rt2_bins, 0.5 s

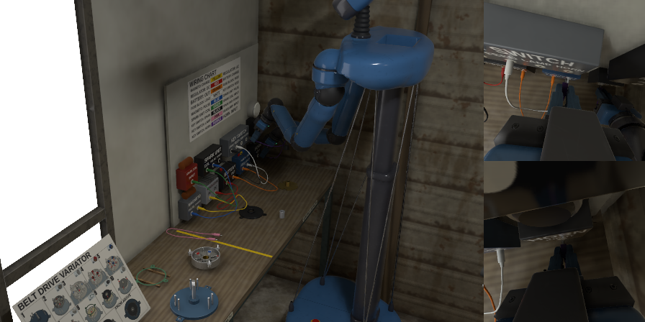R 578 -318 60, 50 0 -87, 0 -100 0, 10. L 564 -164 211, 50 0 -87, 0 -100 0, 11. Base. Camera -502 2209 1256, 39 -82 -41, -90 -43 1

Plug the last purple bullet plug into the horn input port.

0 131 128 128 128 128 128 255 128 128 128 128 128 128 255 128 128 128
